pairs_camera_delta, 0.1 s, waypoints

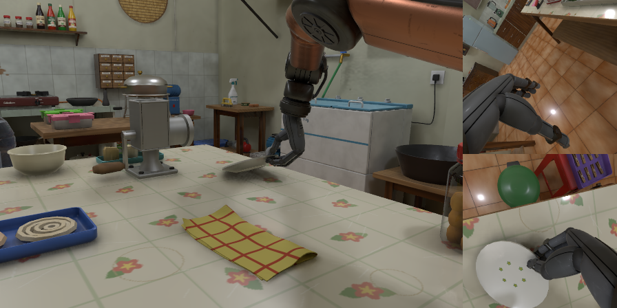R 93 9 842, -65 56 50, 56 81 -17, 0, tips 14 34 104, 18 43 105, 3 42 103, -11 40 101. L -59 126 -206, -1 98 21, 82 -11 56, 81, tips 13 10 103, 18 -89 104, 3 -89 105, -11 -90 102. Camera 232, 1 -98 -21

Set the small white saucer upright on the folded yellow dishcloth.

R: position x=-1 y=-41 z=-15 rotation rx=+7.6 ry=-3.6 rz=+13.2 thumb thumb_x=+4 thumb_y=+30 thumb_z=-18 index index_x=-1 index_y=-17 index_z=-9 middle middle_x=+1 middle_y=-5 middle_z=-2 ring ring_x=+1 ring_y=-1 ring_z=+0 | L: position x=+0 y=+0 z=+0
